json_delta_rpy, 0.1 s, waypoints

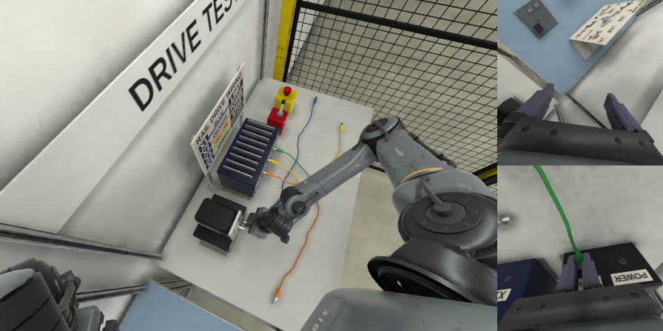R 315 -168 66, 39 15 -91, -37 93 0, 14. L 309 216 476, -10 45 -89, 53 77 34, 94. Base. Head -46 63. Camera 204 -46 876, 32 -33 -89, -72 -70 0

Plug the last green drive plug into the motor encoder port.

{"right": {"position": {"x": 8.5, "y": 4.1, "z": 0.0}, "rotation": {"roll": 0.2, "pitch": -0.1, "yaw": 0.4}, "grip": 0.00}, "left": {"position": {"x": 0.8, "y": 0.3, "z": 1.0}, "rotation": {"roll": -0.3, "pitch": -0.3, "yaw": 0.1}}, "base": {"forward": 0.4, "left": 0.1, "turn_left": 0.0}, "head": {"pan": 0.1, "tilt": 0.0}}
